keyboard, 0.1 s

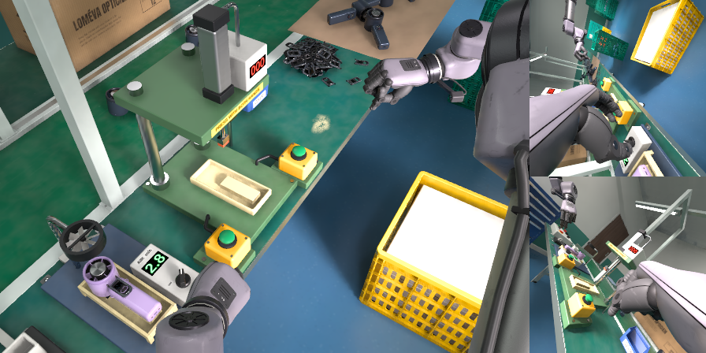R 238 656 793, -62 79 -1, -76 -60 -27, 0, tips 30 74 65, 19 32 118, 5 44 74, -11 40 66, -27 38 60. L -86 672 316, -41 85 33, -64 -2 -77, 47, tips 15 -16 125, 23 -77 125, 5 -77 125, -11 -40 66, -27 -37 59. Base. Camera 838, 0 75 66, 100 0 0

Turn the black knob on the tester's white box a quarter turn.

R> thumb -1 -2 0 L> d3 s5 q1 x1
